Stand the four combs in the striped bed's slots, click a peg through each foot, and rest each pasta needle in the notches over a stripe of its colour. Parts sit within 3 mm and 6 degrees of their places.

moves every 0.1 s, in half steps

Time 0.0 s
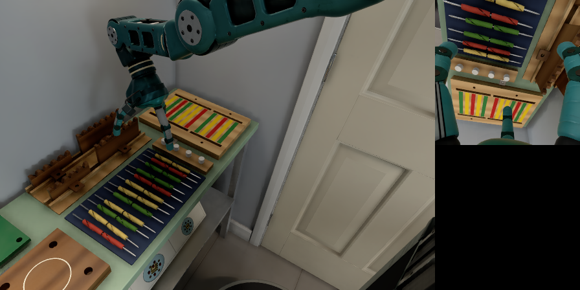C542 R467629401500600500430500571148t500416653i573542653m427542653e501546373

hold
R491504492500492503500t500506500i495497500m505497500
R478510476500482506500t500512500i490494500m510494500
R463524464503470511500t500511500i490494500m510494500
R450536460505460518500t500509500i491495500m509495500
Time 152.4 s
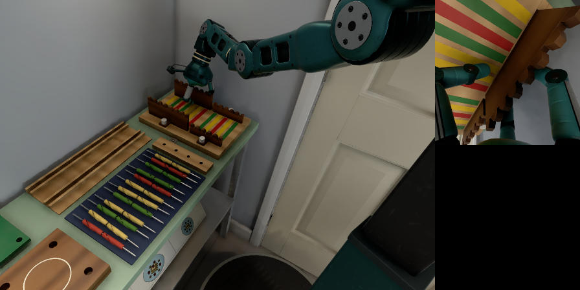C542 R495652478499597522548481586042t500465640i522512653m476514656e532582421

R502482504498500499500
R502482504
R502480501
R500478500
R501484498
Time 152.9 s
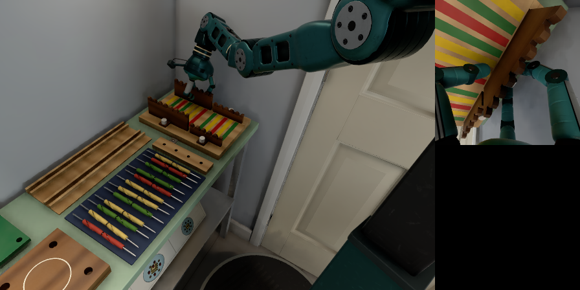C542 R495647479499598522548481586042t500465640i522512653m476514656e532582421

hold
hold
hold
hold
R500490500e500490500
R500474500e500474500
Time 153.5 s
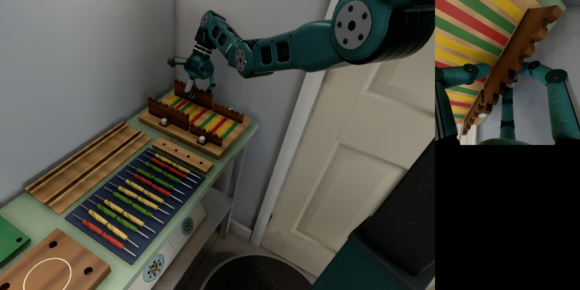C542 R496645479500598522548481586042t500465640i522512653m476514656e532582421

R500456500e500462500
R500450500e501458498
R500454500e501458498
R500468500e500458500
R500484500e500474500
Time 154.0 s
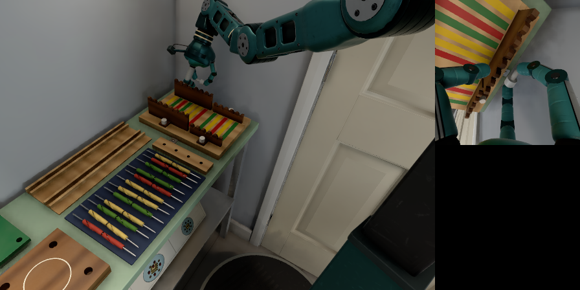C542 R496635479499598522548481586042t500465640i522512653m476514656e532571421

Re501492498
hold
hold
hold
R502502487499506502500
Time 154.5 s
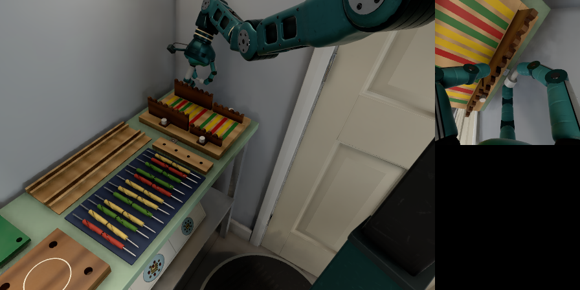C542 R496634479500598522548481586042t500465640i522512653m476514656e532570421

R505504471499514504500
R508506453498524506500
R511506443496530505500
R517514438492534504500
R525522436489536504500
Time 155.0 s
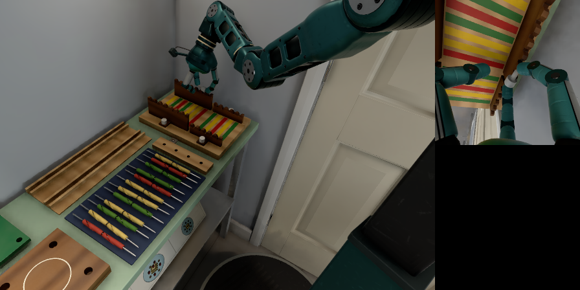C542 R498636467500598519565486574042t500465640i522512653m476514656e537585410

R531532439486536505500
R535538441485536504500
R537542445485534504500
R535544454486530502500
R525544471492518501500
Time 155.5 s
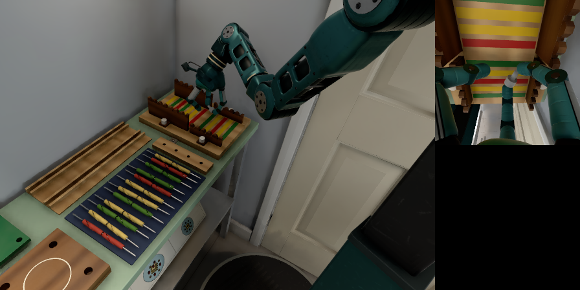C542 R506644453501600508584495554042t500465640i522512653m476514656e545596397

R510540490
R501526498
hold
hold
hold
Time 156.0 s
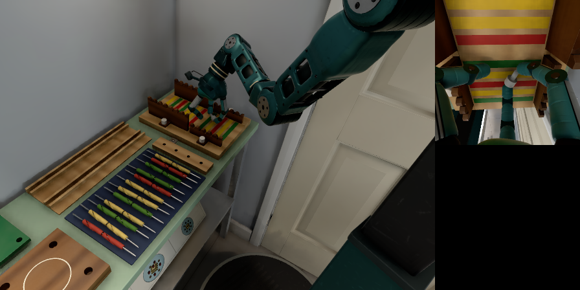C542 R508651451501600505587497550042t500465640i522512653m476514656e546597395

hold
hold
R502498501
hold
hold
hold
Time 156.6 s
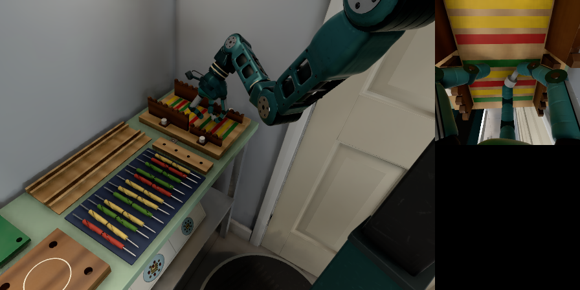C542 R508651451501600505587497550042t500465640i522512653m476514656e547597395

R498508499498500499500
R498516499
R497518500
R499514502
hold
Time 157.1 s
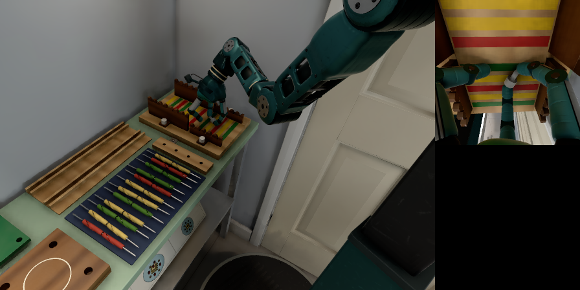C542 R508654451501600505587497550042t500465640i522512653m476514656e546597396

hold
R500502500
hold
Ri503501499m496502500
hold
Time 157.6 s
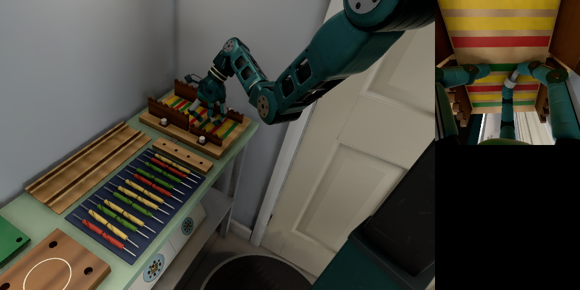C542 R508654451501600505587497550043t500465640i523513653m476514656e546597396

hold
Ri504502500m495503501
Ri505503501m494503501
Ri505503501
hold
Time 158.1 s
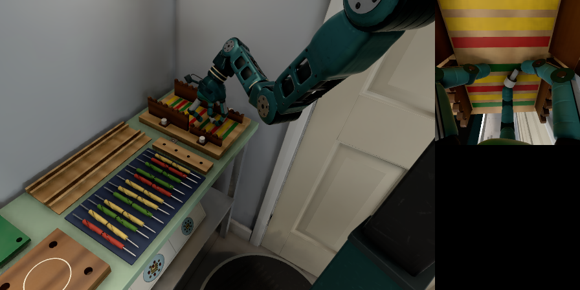C542 R508654451501600505587497550051t500465640i529517653m472516656e546597396

Rm498501501
Rm500500501
Rm502499501
Rm503499501
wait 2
R499484502m502499500
R500464500
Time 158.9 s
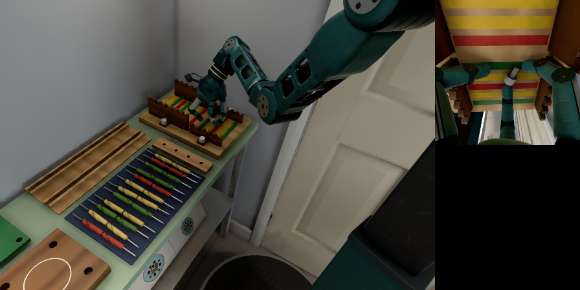C542 R508652451502600504587496550049t500465640i529517653m475515657e546597396

R500452500
R500454500
R499470502i501501499
hold
hold
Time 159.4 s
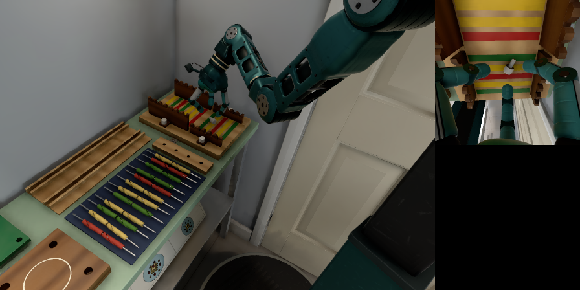C542 R508644451501600505587497550049t500465640i530517652m475514657e546597396

hold
Rt500499506i491495500m505497497
Rt500506506m504498497
Rt500508505i491495500
Rt500511502m501499498
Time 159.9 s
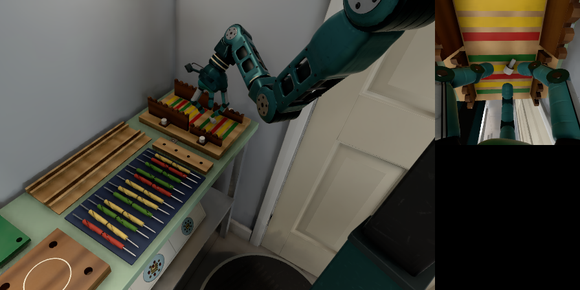C542 R508644451501600505587497550036t500470647i522512652m479512654e546597396

Rt500516497i498499500
Rt500519493
Rt500519492
Rt500517492
Rt500515493
